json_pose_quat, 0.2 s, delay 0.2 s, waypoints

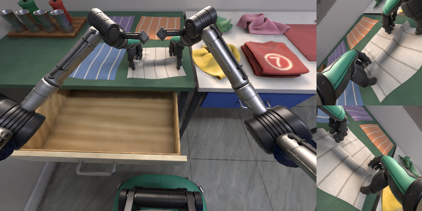R 658 -51 794, 1 0 -100, 96 27 1, 74, tips 15 0 124, 21 89 126, 4 90 125, -13 90 122, -28 92 108. L 638 119 795, 1 0 -100, -97 25 -1, 49, tips 15 -12 124, 21 -75 125, 4 -76 125, -13 -71 121, -28 -74 109. Base. Camera 197 3 1152, 52 3 -85, 4 -100 -1
{"right": {"position": [0.658, -0.051, 0.794], "rotation": [0.003, 0.604, 0.797, 0.004], "gripper": 0.074, "thumb": [0.015, 0.000, 0.124], "index": [0.021, 0.089, 0.126], "middle": [0.004, 0.090, 0.125], "ring": [-0.013, 0.090, 0.122], "little": [-0.028, 0.092, 0.108]}, "left": {"position": [0.638, 0.119, 0.795], "rotation": [0.003, -0.613, 0.790, -0.004], "gripper": 0.049, "thumb": [0.015, -0.012, 0.124], "index": [0.021, -0.075, 0.125], "middle": [0.004, -0.076, 0.125], "ring": [-0.013, -0.071, 0.121], "little": [-0.028, -0.074, 0.109]}, "base": [0.000, 0.000, 0.000]}

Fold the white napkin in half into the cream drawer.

{"right": {"position": [0.660, -0.052, 0.795], "rotation": [0.001, 0.608, 0.794, 0.002], "gripper": 0.075, "index": [0.021, 0.089, 0.125]}, "left": {"position": [0.641, 0.120, 0.793], "gripper": 0.048, "thumb": [0.015, -0.015, 0.124], "index": [0.021, -0.077, 0.125], "middle": [0.004, -0.077, 0.125], "ring": [-0.013, -0.075, 0.121], "little": [-0.028, -0.077, 0.109]}}
